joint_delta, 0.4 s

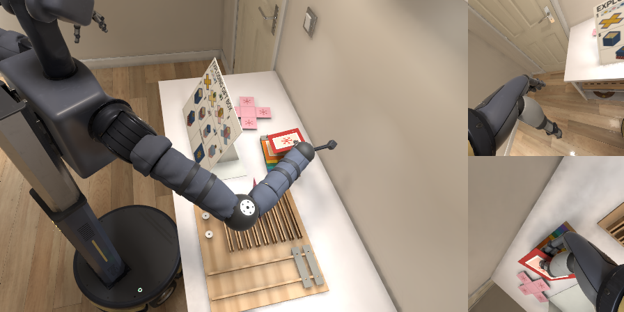R joints 29 64 -32 79 89 -52 119, 613 -428 116, 66 70 -28, 3 -39 -92, 0, tips 15 39 124, 24 53 125, 6 52 125, -10 43 56, -22 42 51. L joints 61 124 -41 142 101 -58 30, 317 374 342, 0 0 -100, -100 0 0, 96, tips 15 12 123, 21 -106 124, 4 -106 125, -13 -107 122, -28 -104 102. Torso joints 720. Base. Camera -168 -729 1002, 50 38 -78, 66 -75 6

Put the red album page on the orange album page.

R574448471445491395567500t502521491i498492496m499489494r500500500l501500500 L501500500500501500499500 B500500500
